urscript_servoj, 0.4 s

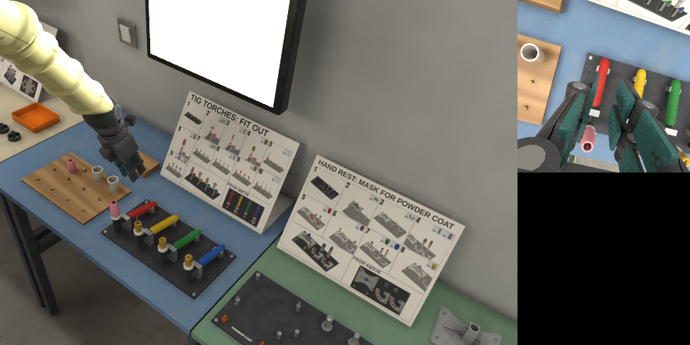R joints 161 10 3 127 -34 -19 29, 642 -244 201, 30 -1 -95, 0 -100 1, 22. Torso joints 622. Base. Camera 22 -1010 1026, 66 39 -64, 57 -81 10
servoj([2.8071, 0.1793, 0.0590, 2.2171, -0.5978, -0.3368, 0.5112])
rq_move(205)
set_torso([0.622])
set_base([0.000, 0.000, 0.0000])

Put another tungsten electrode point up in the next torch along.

servoj([2.7229, 0.1022, 0.1842, 2.0921, -0.5746, -0.4012, 0.6087])
